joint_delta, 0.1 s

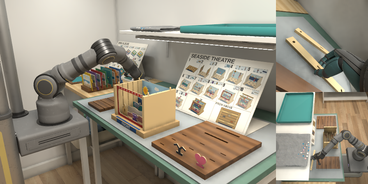R joints 38 58 64 95 -98 46 73, 605 52 20, 2 0 -100, 99 -13 2, 15, tips 13 24 106, 17 51 105, 3 51 105. Torso joints 473. Base. Camera -195 -1004 445, 55 78 -29, 82 -58 -2

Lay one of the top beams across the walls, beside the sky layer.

R500500500500499500501485t501516495i500490496m501494498
